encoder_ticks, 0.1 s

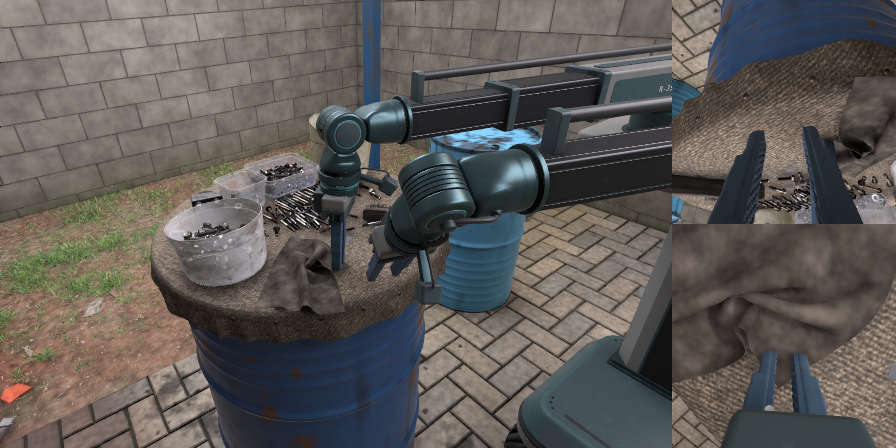R joints 17 161 161 1 -86 33, 760 -379 14, 7 0 -100, -76 -64 -6, 12. L joints -22 203 206 35 -89 -88, 757 -258 56, -19 -54 -82, 94 -34 0, 29. Torso joints 643. Camera 1101 129 439, -48 -72 -50, -81 58 -5
2239,161,161,2061,1071,2424,12,1802,203,206,2446,1039,1042,29,643

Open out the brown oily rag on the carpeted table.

2232,169,169,2041,1027,2425,12,1802,203,207,2445,1038,1042,29,643
